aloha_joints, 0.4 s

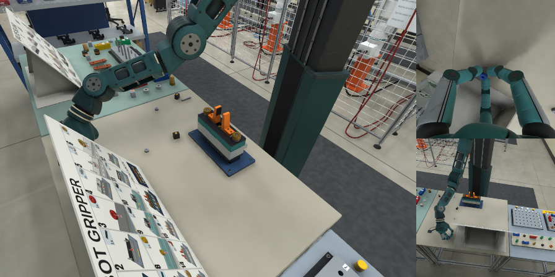R joints -11 33 41 48 -33 141, 597 197 22, 3 37 -93, -90 -38 -19, 13, tips 0 -16 152, 10 6 151, -15 9 152. Torso joints 767. Base. Camera 330 658 551, -13 -72 -68, -99 15 4
[-0.187, 0.568, 0.708, 0.846, -0.578, 2.462, 0.09, 0.000, -0.016, 0.152, 0.010, 0.006, 0.151, -0.015, 0.009, 0.152, 0.767, 0.000, 0.000, 0.000]

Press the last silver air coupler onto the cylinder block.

[-0.188, 0.518, 0.901, 0.707, -0.681, 2.634, 0.00, 0.000, -0.009, 0.149, 0.004, 0.003, 0.148, -0.006, 0.003, 0.147, 0.767, 0.000, 0.000, 0.000]
